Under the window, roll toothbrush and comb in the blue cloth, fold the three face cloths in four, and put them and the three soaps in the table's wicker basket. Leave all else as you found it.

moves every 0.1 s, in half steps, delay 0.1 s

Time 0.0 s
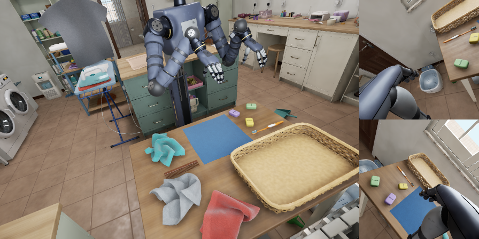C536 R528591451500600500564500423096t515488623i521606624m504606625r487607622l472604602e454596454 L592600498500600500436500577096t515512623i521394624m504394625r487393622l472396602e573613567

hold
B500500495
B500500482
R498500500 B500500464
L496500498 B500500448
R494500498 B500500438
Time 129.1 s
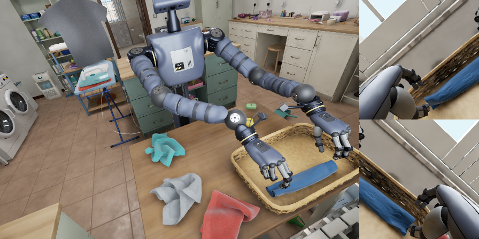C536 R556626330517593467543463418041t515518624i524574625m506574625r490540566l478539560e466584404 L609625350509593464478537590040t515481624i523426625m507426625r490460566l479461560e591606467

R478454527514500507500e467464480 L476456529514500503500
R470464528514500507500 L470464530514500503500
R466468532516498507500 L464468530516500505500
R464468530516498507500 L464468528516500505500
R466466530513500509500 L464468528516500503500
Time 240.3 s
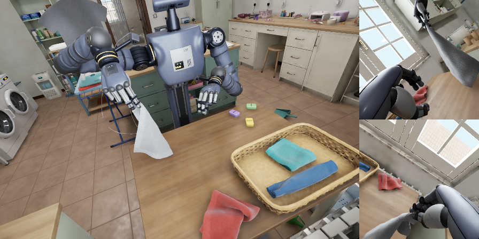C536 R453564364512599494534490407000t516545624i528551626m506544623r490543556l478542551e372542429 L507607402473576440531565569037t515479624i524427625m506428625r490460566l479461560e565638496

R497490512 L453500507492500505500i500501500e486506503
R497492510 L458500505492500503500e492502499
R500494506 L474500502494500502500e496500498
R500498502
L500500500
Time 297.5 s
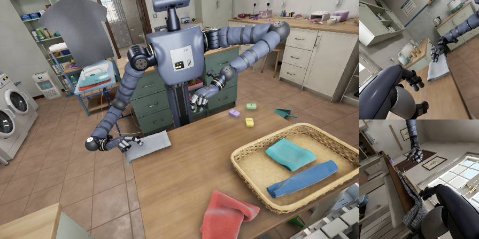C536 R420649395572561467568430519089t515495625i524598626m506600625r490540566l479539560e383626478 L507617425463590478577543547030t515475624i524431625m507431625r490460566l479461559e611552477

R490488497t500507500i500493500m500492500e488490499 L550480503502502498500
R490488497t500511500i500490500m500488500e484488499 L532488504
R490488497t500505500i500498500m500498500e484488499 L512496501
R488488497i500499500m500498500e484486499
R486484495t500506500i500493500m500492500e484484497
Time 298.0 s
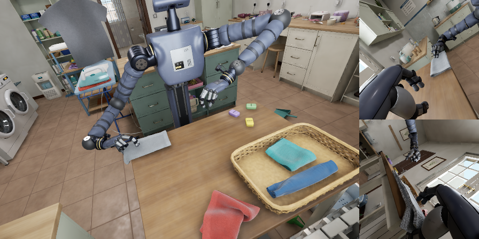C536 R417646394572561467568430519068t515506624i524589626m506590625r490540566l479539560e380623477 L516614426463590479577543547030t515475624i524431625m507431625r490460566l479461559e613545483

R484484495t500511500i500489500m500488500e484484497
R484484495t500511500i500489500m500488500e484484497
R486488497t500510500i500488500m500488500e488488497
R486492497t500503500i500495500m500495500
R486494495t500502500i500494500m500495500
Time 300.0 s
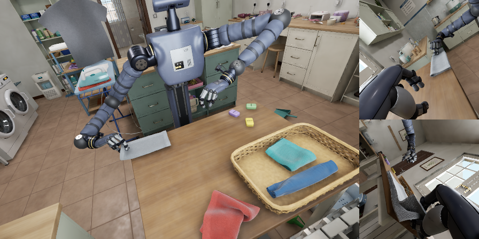C536 R411641392572561467568429519009t515527625i525550626m507552627r490540566l479539560e376619475 L515614425463591479578542547030t515475624i524431625m507431625r490460566l479461559e613545482

Rt502524493i497491496m499491494r500500497l500500498
Rt503533489i496487495m498488492
Rt504533488r500500497l501500497
Rm498487493r500500497l501501497
Rr500500497
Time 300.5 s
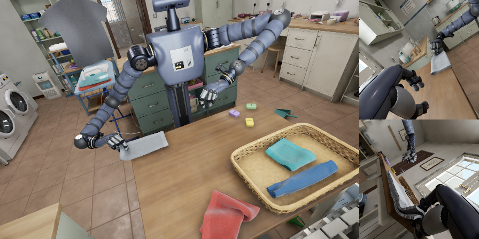C536 R411641392572561467568429519002t516532625i526547625m505551626r490540563l479539557e376619475 L515614425463591479578542547030t515475624i524431625m507431625r490460566l479461559e613545482

Rr500500497l500500498
Rt502530488m497486492r500500497l500500498
Ri493489495l500500498
R504490502500500502500r500501497l500501498
R508472503497500508500i495487494l500501498
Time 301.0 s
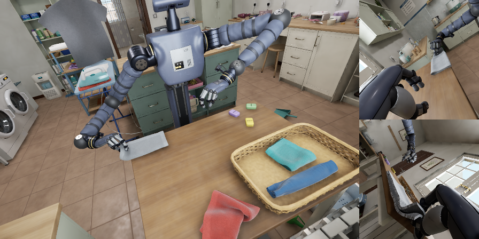C536 R411641392572561467568429519002t514533625i521549625m504551626r490540559l479540553e375619475 L515614425463591479578542547030t515475624i524431625m507431625r490460566l479461559e613545482

R510458503495500514500e479476515
R510454503497500514500r499501499l500501499e467462516
R518454507497500516500l500501499e467460518
R531450510495500522500i494489495r499502499e473466520
R541448513492500526500
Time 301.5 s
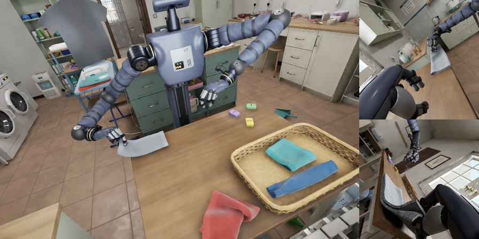C536 R414630393563569465577440521001t516533625i526547625m504550625r490542556l478542551e368610480 L515614425463591479578542547030t515475624i524431625m507431625r490460566l479461559e613545482

R545448515492500526500
R545458515492500526500
R543474515492500524500
R543484513493500522500
R543488513495500522500
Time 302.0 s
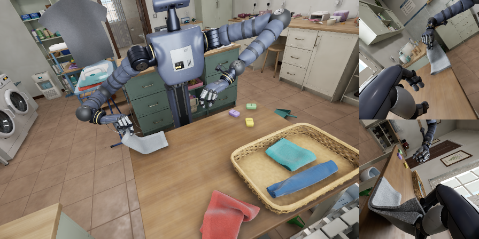C536 R426620397545580460589461524001t516532625i526547625m504550625r490543556l478542551e363603481 L515614425463591479578542547030t515475624i524431625m507431625r490460566l479461559e613545482

R543488515495500522500
R543488515493500522500e489478487
R533490512493500516500
R516496505497500508500
hold
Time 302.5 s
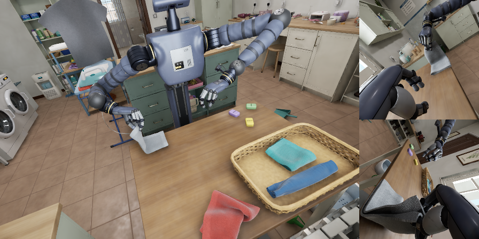C536 R435618400531584456594479525001t516532625i526547625m504549625r490543556l478542551e361598478 L515614426463591479578542547030t515475624i524431625m507431625r490460566l479461559e613545482

hold
hold
hold
hold
hold
Re488472499
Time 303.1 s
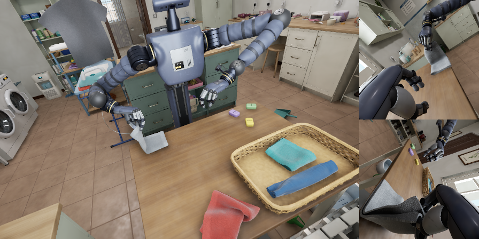C536 R435618400530584456594479525001t516532625i526547625m504549625r490543556l478542551e360598478 L515614425463591479578542547030t515475624i524431625m507431625r490460566l479461559e613545482

Re476446500
Re476436494
Re480440495
Re482444497
Re486448493
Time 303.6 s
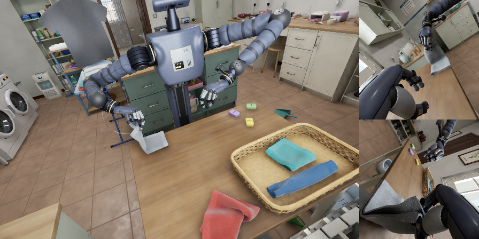C536 R435618400531584456594479525001t516532625i526547625m504549625r490543556l478542551e355583477 L515614425463591479578542547030t515475624i524431625m507431625r490460566l479461559e613545482

Re488450493
Re490452493
Re492456493
Re495458492
Re497460490
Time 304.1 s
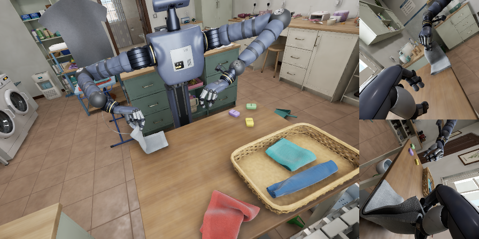C536 R435618400531584456594479525001t516532625i526547625m504549625r490543556l478542551e353570475 L515614425463591479578542547030t515475624i524431625m507431625r490460566l479461559e613545482

Re497462492
Re499462488
hold
hold
hold
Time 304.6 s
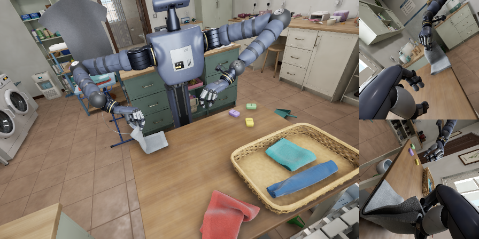C536 R435618400531584456594479525001t516532625i526547625m504549625r490543556l478542551e352563473 L515614425463591479578542547030t515475624i524431625m507431625r490460566l479461559e613545482

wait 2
Re500494498
R500502500e500486496 Le502502498
Re500482494 L500502500
Re501478492 Le502502496
Re501474492 Le502500496
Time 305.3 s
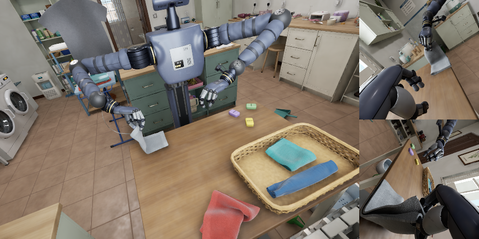C536 R435618400531584456594479525001t516532625i526547625m504549625r490543556l478542551e353560472 L515614426463591479578542547030t515475624i524431625m507431625r490460566l479461559e614545482

Re501470490 Le502500494
Re501466486 Le504502496
Re501464484 Le502502496
Re501464484 Le502502498
Re501468484 Le502502498
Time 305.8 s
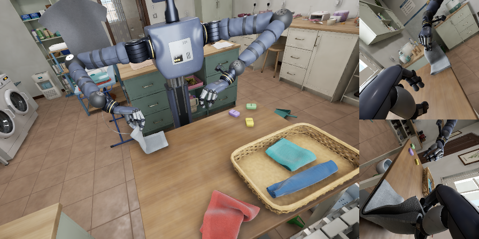C536 R435618400531584456594479525001t516532625i526547625m504549625r490543556l478542551e353551469 L515614426463591479578542547030t515475624i524431625m507431625r490460566l479461559e614545481

Re503472486 Le502500500
Re503470484 Le500498500
Re503464480 Le500498502
Re503462478 Le498498502
Re503466480 L502500500e498498502
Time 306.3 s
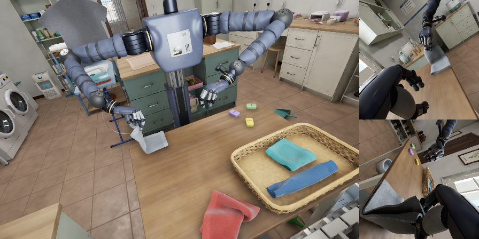C536 R435618400531584456594479525001t516532625i526547625m504549625r490543556l478542551e354542464 L515614426463591479578542547030t515475624i524431625m507431625r490460566l479461559e614545481

Re503474484 Le498498502
R500498502e503482490 Le498498502
Re503488492
hold
L500498500
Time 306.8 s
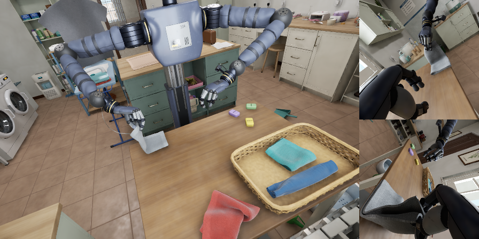C536 R435618400531584456594479525001t516532625i526547625m504549625r490543556l478542551e354538461 L515614426463591479578542547030t515475624i524431625m507431625r490460566l479461559e614545481

hold
hold
hold
R510504505497500510500
R520510507497500518500
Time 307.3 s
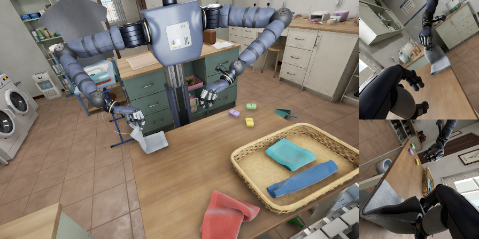C536 R436618400528585455595482525001t516532625i526547625m504549625r490543556l478542551e354537460 L515614426463591479578542547030t515475624i524431625m507431625r490460566l479461559e614544481

R525512510497500520500
R526510508495500520500
R524510508495500520500
R520508507495500518500
R517508509495500516500
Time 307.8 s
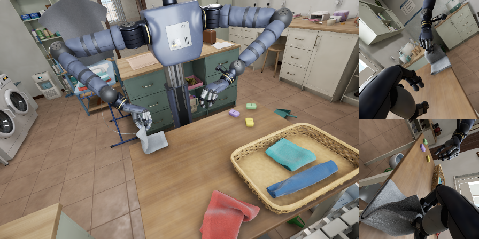C536 R442621402513587452597500526001t517532625i526547625m504549625r490543556l478542551e357535452 L516614425463591479578542547030t515475624i524431625m507431625r490460566l479461559e614544481

R520508507497500516500
R522510507497500518500
R522510507495500520500 L500500500
R522512507495502520500m501488494
R522520507492502524500
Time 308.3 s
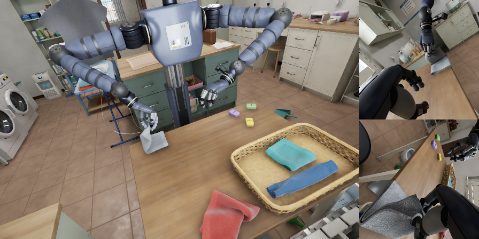C536 R447624404499586449595516526001t517532625i526547625m504549625r490543556l478542551e360537443 L515614425463591479578542547030t515475624i524431625m507431625r490460566l479461559e614544481

R522528507492500526500
R522530505492500526500
R522530505492500526500
R522528507492500526500e548540445
R519530509494500528500e552544447
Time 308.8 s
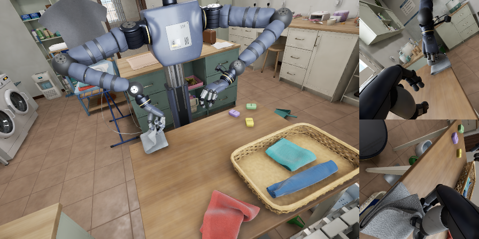C536 R452632406480579443589540524000t517532625i526547625m505548625r490543556l478542551e371545427 L515614425463591479578542547030t515475624i524431625m507431625r490460566l479461559e614544481

R519530509494500528500
R520526507492500524500
R512516505495500514500
hold
hold
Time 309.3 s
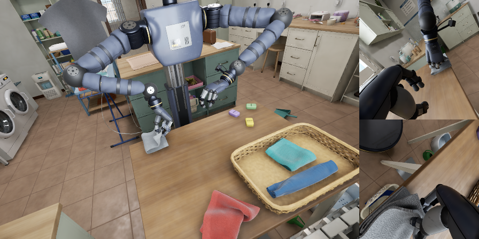C536 R455637407467572439581555522000t517532625i526547625m505548625r490543556l478542551e381553418 L516614425463591479578542547030t515475624i524431625m507431625r490460566l479461559e614544481

hold
hold
R502498500
Rt501527490i495492496m500492495r500500501l500500501
R502496500t499513496i497502500m501504499r500499504
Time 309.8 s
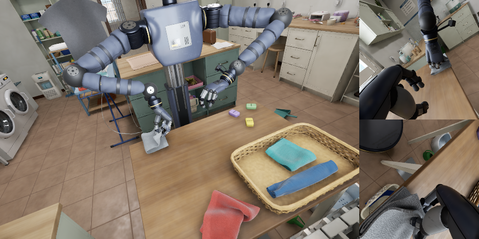C536 R455637407467573439581555522001t517532625i526547625m504548625r490543556l478542551e381553418 L515614425463591479578542547030t515475624i524431625m507431625r490460566l479461559e614544481

R504496502t498507499i499509502m502506500r500498508l501498504
R513494509t498496499i498516500m503515500r500499505l501497507
R525494514t498500500i499509499m502507500l501498506
R531494516t498490500i499515499m501514500r500500502
R533494516500502500500t499497500i500504500m500504500l500500502
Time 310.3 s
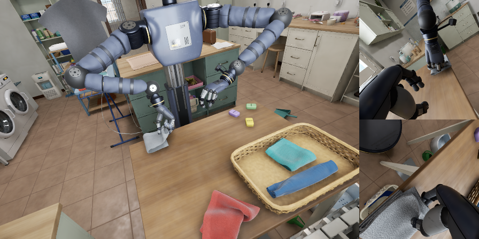C536 R459635409467572439581555522017t515532624i524563625m507563625r490541563l479539558e385556416 L515614426463591479578542547030t515475624i524431625m507431625r490460566l479461559e614544481

R531488516502506496500t500493500i500506500m500506500r500500502
R531480516507510492500r500500502
R531476514507510488500m500502500
R529480512507510490500r500499501
R518488507504508494500
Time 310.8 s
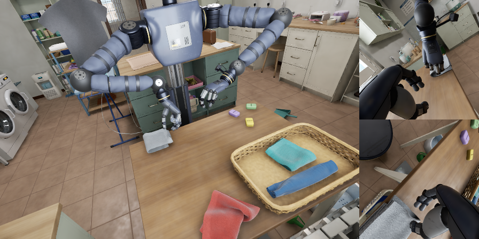C536 R468631414468577445586548518029t515525624i524569625m507569625r490541566l478539559e390558413 L515614426463591479578542547030t515475624i524431625m507431625r490460566l479461559e614544481

hold
hold
hold
R500492494502510496500
R503486488506522494500
R503482484508528495500
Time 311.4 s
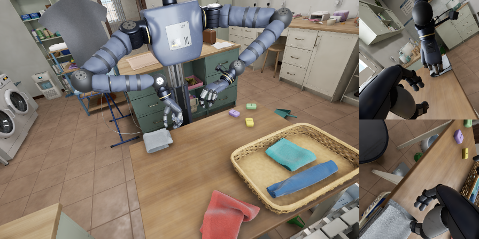C536 R468629413466579449588545513029t515525624i524569625m507569625r490540566l478539559e390557413 L515614426463591479578542547030t515475624i524431625m507431625r490460566l479461559e614544481

R503482484508528495500e502488494
R501482486508526495500
R501482486508526495500
R501484484508528495500
R501484484508528495500
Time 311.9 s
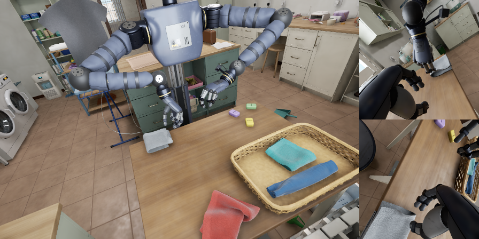C536 R469625410460585465591541493029t515525624i524569625m507569625r490540566l478539559e390555412 L515614426463591479578542547030t515475624i524431625m507431625r490460566l479461559e614544481

R501482486508528495500
R501484486506528494500t500499500i500501500m500501500
R497490486505528492500
R491494487503530490500
R487496489501532488500t500499500
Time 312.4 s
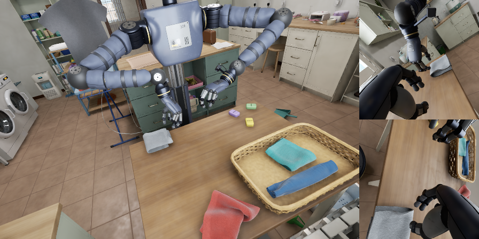C536 R468622407458589482589536472031t515524624i524570625m507570625r490540566l478539559e388554413 L516614425463591479578542547030t515475624i524431625m507431625r490460566l479461559e614544481

R485498491501532488500i500501500m500501500
R487498491501532490500
R489498491501532490500t501498500
R489500489501532490500
R487500489501532490500i500501500m500501500
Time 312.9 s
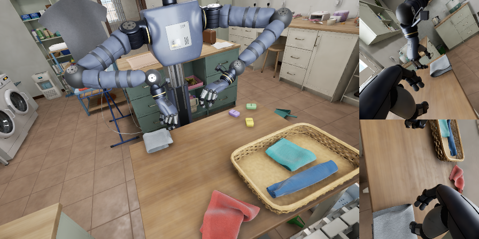C536 R465621404464593495580527446033t515523624i524571625m507571625r490540566l478539559e383554417 L515614426463591479578542547030t515475624i524431625m507431625r490460566l479461559e614544481

R487498491499532488500e483490511
R485496491499532488500t500499500i500501500m500501500e485488511
R487498491501532490500e485496511
R487500491501532490500i500501500m500501500
R487498489501532488500
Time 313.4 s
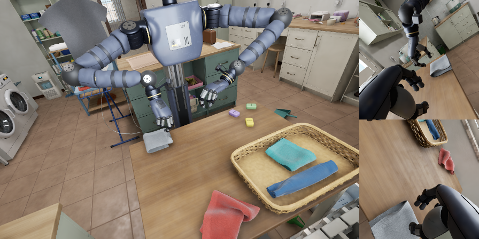C536 R462621402474596504562520425036t515521624i524572625m507572625r490540566l478539559e379553420 L515614426463591479578542547030t515475624i524431625m507431625r490460566l479461559e614544481

R487498491501530488500t500499500i500501500m500501500
R487498491501530490500
R487498491501532490500t500499500i500501500m500501500
R485498491501532490500t500499500
R485498491501532490500t500499500i500501500m500501500
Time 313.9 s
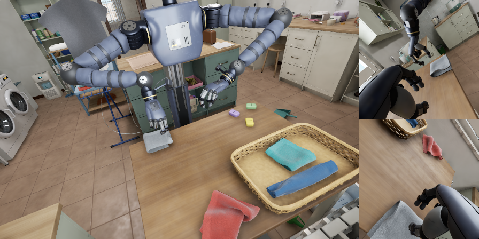C536 R458621400486598511539516409038t515521624i524573625m507573625r490540566l478539559e375552424 L515614426463591479578542547030t515475624i524431625m507431625r490460566l479461559e614544481

R487498491501532488500t500499500
R486500493501532490500t500498500i500502500m500502500
R484504495502532494500
R484508499502532496500t500498500i500502500
R482510501504534498500
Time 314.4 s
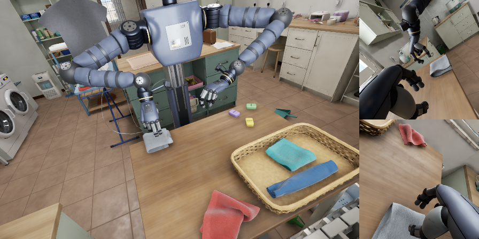C536 R455621398499599515512515402042t515519624i524575625m507575625r490540566l478539559e374552426 L515614426463591479578542547030t515475624i524431625m507431625r490460566l479461559e614544481

R482510501504534498500t500498500i500501500m500502500
R482512501504532498500i500501500
R482512501502532498500t500498500i500502500
R482510501502532498500
R482510501504532498500t500498500i500502500m499502500
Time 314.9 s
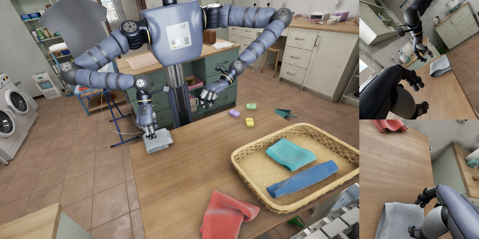C536 R450624398506598517482518403046t515516624i524577625m507577625r490540566l478539559e374554427 L515614426463591479578542547030t515475624i524431625m507431625r490460566l479461559e614544481

R482510501504534498500e502498496
R482510501504534498500t500498500i500502500m500502500
R482510501504532500500
R482510503504532500500t500498500i500502500m500501500
R482510501504532498500m500501500
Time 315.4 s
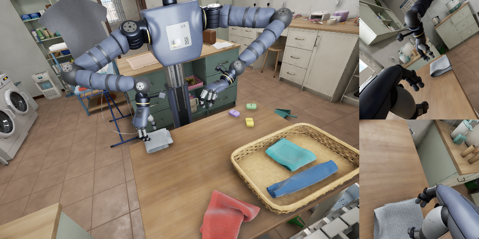C536 R446627399513598518454522414050t515514624i524580625m506580625r490540566l478539559e374555426 L515614426463591479578542547030t515475624i524431625m507431625r490460566l479461559e614544481

R482512501504532498500t500498500i500502500m500502500
R482510501504534498500i500501500
R482510503504534498500t500498500i500502500m500502500
R482510503502532498500
R482510503502532498500t501498500i500502500m500502500
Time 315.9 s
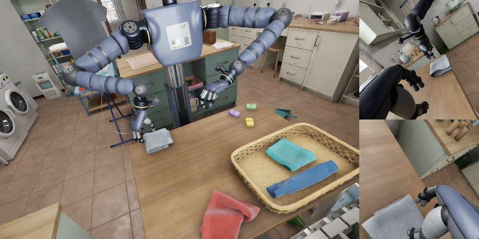C536 R441630399520597516430526433055t514512624i524582625m506582625r490540566l478539559e374556427 L515614425463591479578542547030t515475624i524431625m507431625r490460566l479461559e614544481

R482510501504532498500
R482512501504532498500t500498500m500502500
R482510501504534498500i500501500
R482510501504532498500t500499500
R490506501502518500500
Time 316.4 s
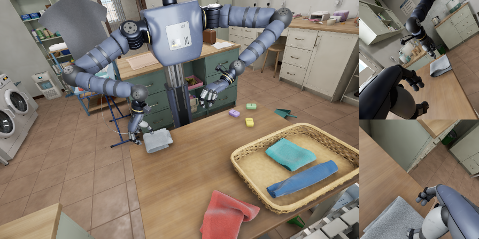C536 R436632399526596512414529458059t515510624i524584625m506584625r490540566l478539559e373556428 L515614426463591479578542547030t515475624i524431625m507431625r490460566l479461559e614544481

R496502502500506500500
hold
hold
R502510500500500502500m500499500 L522496497498496500500
R504522502t500501500i500499500 L544494495498494500500
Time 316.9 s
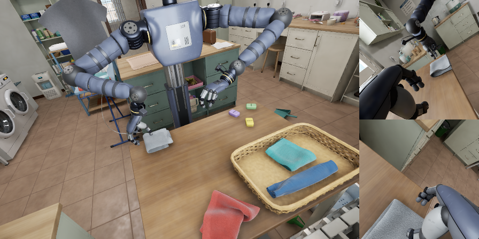C536 R436633399527596511412529463060t515510624i524584625m506584625r490540566l478539559e373557428 L516614426463591479578542547030t515475624i524431625m507431625r490460566l479461559e614544482

R504526504500502504500 L555492494500492502500
R504526502 L553492493500492502500
R504526502498502502500t500506500i499497500m500497500r500500499l501500499 L553494493498492500500
R504524502498500502500t500503500i500496500r500500501l501500500 L553494493498492500500
R506514502498500502500t500505500i500497500r501500500e511506491 L551494493500492502500
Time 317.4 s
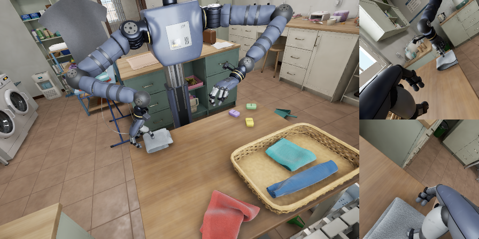C536 R436640400525596510411527464054t515513624i524582625m506582625r490540565l479539559e376561427 L530612423465590474574544552030t515475624i524431625m507431625r490460566l479461559e619541493

R506504502t500512499i500493500m500494499r500501498l500501498 L551492493500492502500
R510498503t500504500i500495500m500495500r500501500l500500501 L553492493500490500500
R510498505t500503500i500495500m500495500r500500501l500500501 L553494493500490500500
R508496505t500502500i500495500m500496500 L553494493498492500500
R506496502m500495500 L551492493498492502500
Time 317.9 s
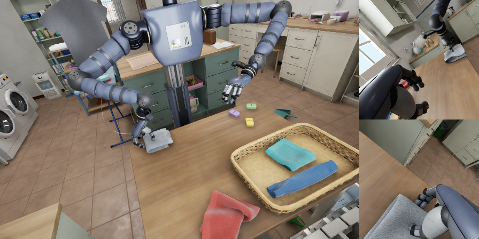C536 R438641401524597509410526464040t515520624i524575625m506575625r490541566l479539560e377562426 L544610422466589471569545558030t515475624i524431625m507431625r490460566l479461559e621538502

R508498503t500503500i500495500m500495500 L553492493500492502500
R510498505t500507500i500495500m500492500 L553494493500492500500
R508498505t500503500i500495500m500495500 L553494491498492500500
R506498502t500507500i500495500m500495500 L553494493498492500500
R506498502t500503500i500495500m500495500 L551492493500492500500
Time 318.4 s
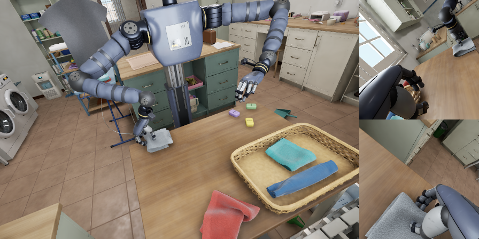C536 R440640401524597509410526464026t515526624i524567625m506567625r490540566l479539560e379563425 L558608419467589467564546562030t515475624i524431625m507431625r490460566l479461559e622536509

R508498503t500507500i500495500m500495500 L551492493500492502500
Rt500504500i500495500m500495500 L553494491500490502500
R504500502t500504500i500495500m500495500 L549494493498492500500
Rt500505500i500494500m500494500 L530496496498496500500
R502500502t500506500i500494500m500494500 L510498499500498500500
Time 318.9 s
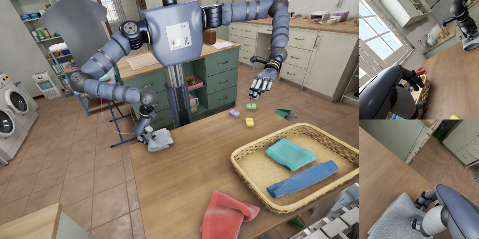C536 R442640402524597509410526464015t515530625i524561626m506561626r490540566l479539560e379563425 L571607418469588464559547566030t515475624i524431625m507431625r490460566l479461559e623535513

Rt500507499i500493499m500493499
Rt500503499i499492499m500492499
R500500500i499492499m500492499
Ri499492499m499491498
Ri499492498m499491498
